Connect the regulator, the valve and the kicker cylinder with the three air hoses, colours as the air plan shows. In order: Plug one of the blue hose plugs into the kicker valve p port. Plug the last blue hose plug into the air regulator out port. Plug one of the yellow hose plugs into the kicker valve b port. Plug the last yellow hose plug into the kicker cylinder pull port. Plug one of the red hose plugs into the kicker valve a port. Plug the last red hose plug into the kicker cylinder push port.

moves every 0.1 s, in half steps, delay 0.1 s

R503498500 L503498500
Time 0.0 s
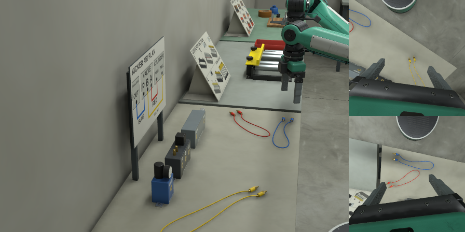C523 R625651755501600500512500401110e661610840 L597651638500600501513501401110e673611585

B501502499
B504507498
B509515496
B514522494
B518528492
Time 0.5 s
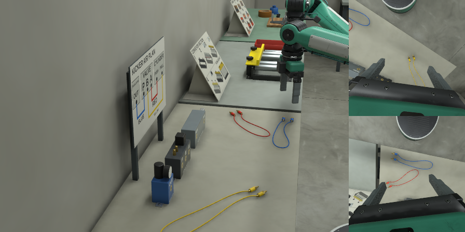C523 R623651751501600500511500401110e659610834 L593651634500600500512500401110e668611579

B521535491
B525541489
B528545488
B530549487
B533553486
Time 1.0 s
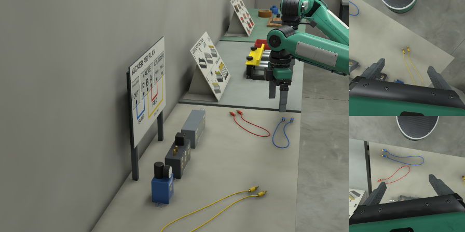C523 R613651731501600500507500400110e653610813 L578651615500600501507501400110e651611558

B535555485
B536557484
B536558484
B536558484
B535557484
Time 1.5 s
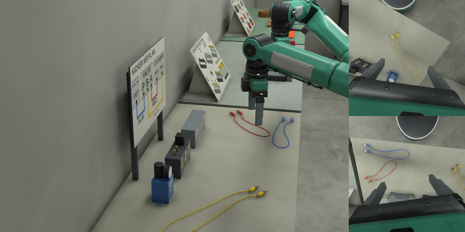C523 R596651702501600500500500400110e643610784 L554651589500600501501501400110e625611530

B534555485
B532552486
B530548487
B527543488
B523538490
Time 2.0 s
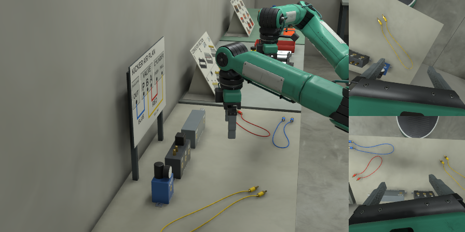C523 R582651681501600500495500400110e633610760 L534651570500600501496501400110e602611507

B520533491
B516526493
B512519495
B508512497
B503506498
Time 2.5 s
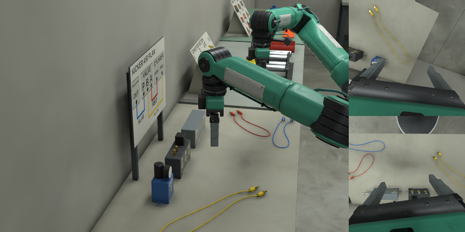C523 R576651672501600500493500400110e628610748 L526651562500600501494501400110e590611496

hold
hold
hold
hold
hold
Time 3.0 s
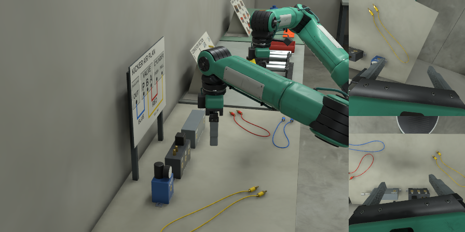C523 R576651672501600500493500400110e628610748 L526651563500600501493501400110e590611496

hold
hold
R513508516500508503497
R521522533500518503490
R532534552500526503500
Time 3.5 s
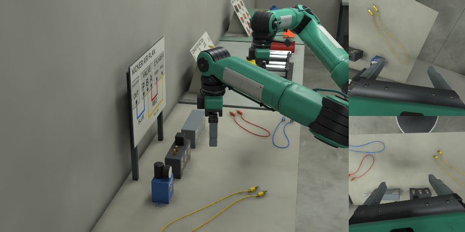C523 R578653676500600500486500401100e631612751 L526651562500600501493501400110e590611496

R542544568501534504492
R549552581501542507500e575562555
R552556586501544507492e585572554
R553558591503546506500e583584547
R553558591506546506491e586592541
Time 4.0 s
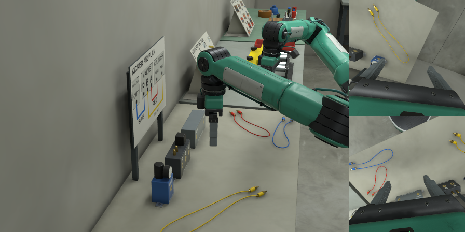C523 R591668698495600502449499414084e653632767 L526651563500600501493501400110e590611496

R555558589506546506500
R555558589506546506492
R555558589506546503500
R556558591506546503492
R556558591508546503500
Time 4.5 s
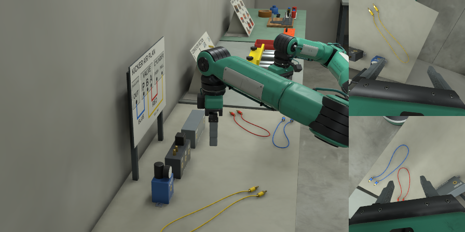C523 R606685723492599510417499444059e679663771 L526651563500600501493501400110e590611496

R556558591508548503492e596578478
R556558591507548501500e603540471
R558556592508546500492e606508468
R558556592508546500500e605480466
R556558591508546500492e598458468
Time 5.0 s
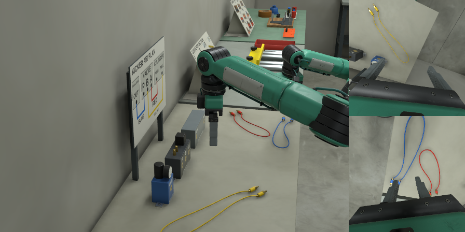C523 R621702749497598518401500486043e709674763 L526651563500600501493501400110e590611496

R555558589508544500500e579448469
R553558585508542500497
R545558574508538500500
R537556560507530499500
R525544540504518499500
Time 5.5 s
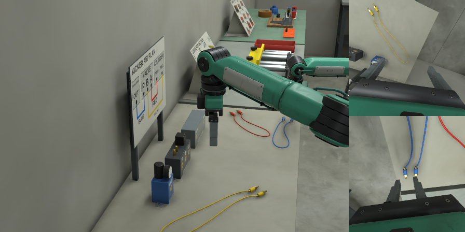C523 R634719770506597524403500524032e724666756 L526651563500600501493501400110e590611496

R515530521503510500500e507506496
R507514507e501508499
Re499500501
hold
hold
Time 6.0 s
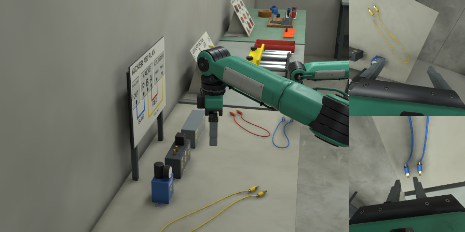C523 R636724773507597525404500528032e725667755 L526651563500600501493501400110e590611496

R501498499
R501498499
R503496497
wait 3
R500500497
R499504496500502500500
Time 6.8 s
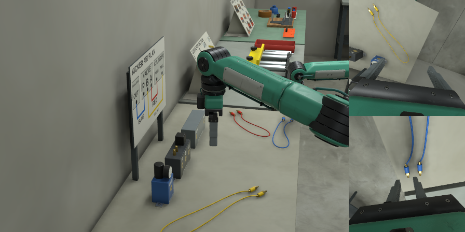C523 R636724773507597525404500528032e725666755 L526651563500600501493501400110e590611496

R500508494
R500508494
R500508494
R500508494
R500508494
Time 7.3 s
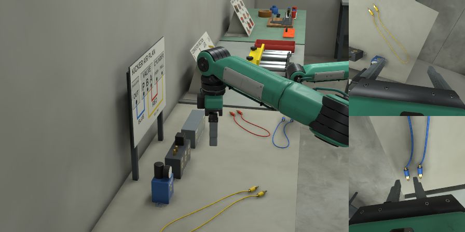C523 R635727772508597525404500529032e724666756 L526651563500600501493501400110e590611496

R500508494
R500508494
R500508494
R500508497
R500508497
